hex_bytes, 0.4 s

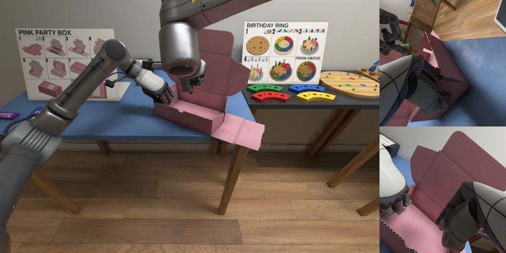R 7 272 490, 7 97 25, 26 -25 93, 0, tips 22 47 87, 19 50 134, 7 47 81, -11 43 71. L -111 361 554, 18 91 38, -89 -1 45, 9, tips 17 -39 133, 25 -64 134, 7 -64 133, -11 -69 130. Base. Head 0 41. Camera 1208, 0 66 75, 100 0 0

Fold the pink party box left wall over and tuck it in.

97992A86F7928D4527FFF800800800800800800800800800800800800800800800800800800FFF800800800800800800800800800800800800800800800800800
